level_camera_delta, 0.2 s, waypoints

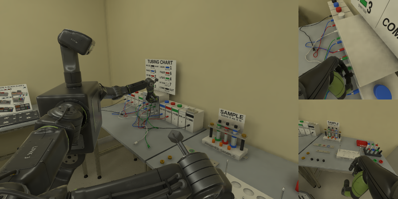R 138 376 364, -17 90 40, 92 0 40, 17, tips 17 24 107, 17 69 107, 6 43 74, -10 40 66, -21 39 60. L 54 448 1408, 55 83 -4, 58 -42 -70, 1, tips 17 -34 106, 18 -57 108, 7 -45 63, -10 -43 56, -22 -41 51. Base. Camera 1445, 0 28 96, 100 1 0

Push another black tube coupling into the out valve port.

R500500500500500500501t500500501i500500500m499500499r500500500l501500499 L506496502500500499499t503484491i504517489m500500500r500500500l500500500 B500500500
